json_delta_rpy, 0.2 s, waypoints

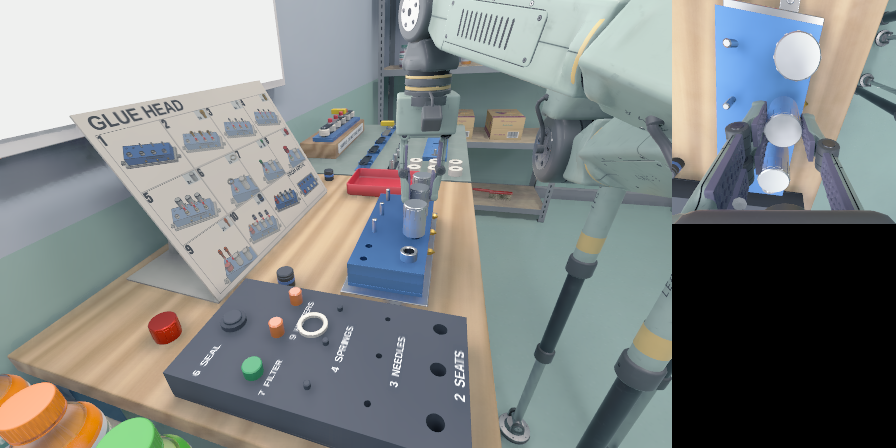R 465 90 67, 0 0 -100, -99 -16 0, 32. Base. Camera 434 593 277, 30 -82 -48, -95 -31 -6

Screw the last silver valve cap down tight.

{"arm": {"position": {"x": 0.3, "y": -1.2, "z": 1.1}, "rotation": {"roll": -0.3, "pitch": 0.4, "yaw": -29.5}, "grip": 0.19}, "base": {"forward": 0.0, "left": 0.1, "turn_left": 0.0}}
